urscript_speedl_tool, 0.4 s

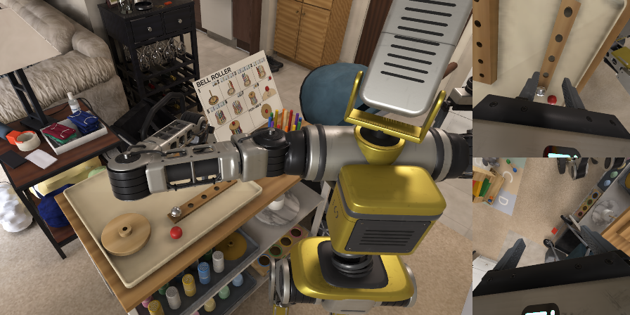R 664 563 760, 0 100 0, -100 0 3, 110. L -119 727 715, 1 100 0, 75 0 -66, 46. Base. Camera 858, 0 67 74, 100 0 0

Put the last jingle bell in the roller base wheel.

speedl(in_tool([0.000, 0.000, 0.000, 0.00, 0.00, 0.00]), a=5) # right
rq_move(0) # right
speedl(in_tool([-0.188, -0.021, 0.067, 0.00, 0.00, -0.12]), a=5) # left
rq_move(149) # left
set_base([0.000, 0.000, 0.000])
